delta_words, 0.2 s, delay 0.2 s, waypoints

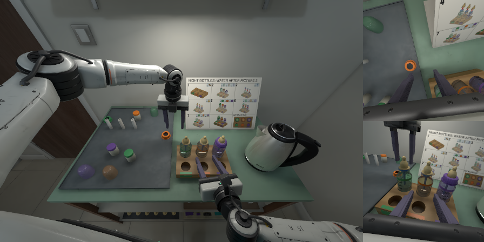R 105 485 260, -13 42 90, 99 0 14, 63. L -33 441 424, 0 100 0, 100 0 -7, 64. Base. Head 12 44. Camera 557, 0 69 72, 100 0 0

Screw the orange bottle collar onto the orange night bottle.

R tipaway 0 open 1 L left 38 down 31 away 14 ccw 45 B500500499 E499500
